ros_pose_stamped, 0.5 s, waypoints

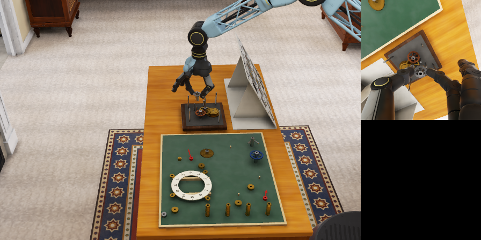R 870 -169 149, 2 -1 -100, 94 -33 3, 28, tips 0 -28 176, 30 98 176, 0 23 178, -30 94 176. Camera 600 1388 1205, 17 -78 -61, -98 -21 -1
pose: {position: {x: 0.8703, y: -0.1690, z: 0.1486}, orientation: {x: 0.814, y: 0.580, z: 0.008, w: 0.010}}
gripper: {position: 0.0280}
thumb: {thumb_x: 0.0000, thumb_y: -0.0279, thumb_z: 0.1756}
index: {index_x: 0.0303, index_y: 0.0977, index_z: 0.1755}
middle: {middle_x: 0.0000, middle_y: 0.0234, middle_z: 0.1779}
ring: {ring_x: -0.0303, ring_y: 0.0940, ring_z: 0.1759}

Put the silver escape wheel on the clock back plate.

pose: {position: {x: 0.8718, y: -0.1691, z: 0.1256}, orientation: {x: 0.814, y: 0.581, z: 0.009, w: 0.013}}
gripper: {position: 0.0132}
thumb: {thumb_x: 0.0000, thumb_y: -0.0221, thumb_z: 0.1737}
index: {index_x: 0.0303, index_y: 0.0974, index_z: 0.1757}
middle: {middle_x: 0.0000, middle_y: 0.0149, middle_z: 0.1757}
ring: {ring_x: -0.0303, ring_y: 0.0941, ring_z: 0.1758}
